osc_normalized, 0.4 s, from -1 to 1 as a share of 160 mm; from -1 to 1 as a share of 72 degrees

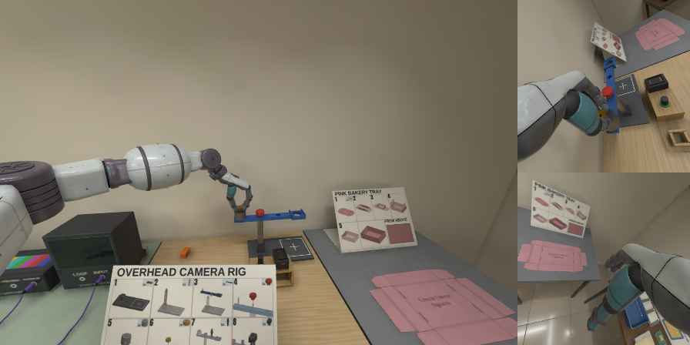R 619 -607 1246, 0 0 -100, 100 0 0, 119, tips 21 -13 152, 30 130 154, 6 130 155. L 812 402 1076, 1 0 -100, -76 65 -1, 17, tips 22 -40 153, 30 -75 154, 6 -79 154. Base. Head 25 17. Camera 216 39 1450, 87 40 -30, 42 -91 0

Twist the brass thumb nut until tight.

[0.000, 0.000, 0.000, 0.000, 0.000, 0.000, -1.00, 0.000, 0.000, 0.000, 0.000, 0.000, 0.000, 0.000, 0.000, 0.000, -0.012, 0.002, 0.005, 0.002, -0.001, -0.326, 0.97, 0.000, 0.000, 0.000, 0.000, 0.000, 0.000, 0.000, 0.000, 0.000, 0.000, 0.000, 0.000, 0.000, 0.000]
